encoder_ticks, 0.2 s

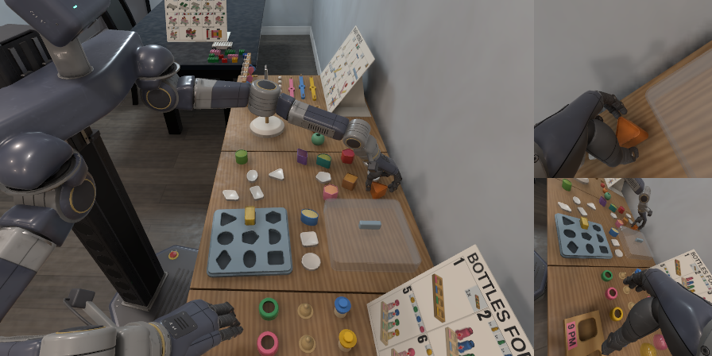R joints 85 80 -64 94 110 -92 -48, 400 -361 212, 0 0 -100, 50 86 0, 96, tips 15 -12 123, 21 106 124, 4 106 125, -13 107 122, -28 104 102. L joints 19 79 -90 27 65 -47 32, 757 272 33, 0 0 -100, -97 -25 0, 59, tips 15 -10 124, 24 -83 125, 6 -84 125, -10 -40 66, -21 -39 59. Torso joints 490. Camera 564 -514 759, -17 71 -68, 97 22 -2
3019,2954,1315,3118,3300,998,1500,96,15,-12,123,21,106,124,4,106,125,-13,107,122,-28,104,102,2262,2945,1028,2358,2792,1511,2418,59,15,-10,124,24,-83,125,6,-84,125,-10,-40,66,-21,-39,59,490

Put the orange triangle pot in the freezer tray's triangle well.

3019,2954,1315,3118,3300,998,1499,96,15,-12,123,21,106,124,4,106,125,-13,107,122,-28,104,102,2266,2947,1026,2370,2788,1506,2427,49,15,-16,124,24,-80,125,6,-81,125,-10,-40,66,-21,-39,59,490
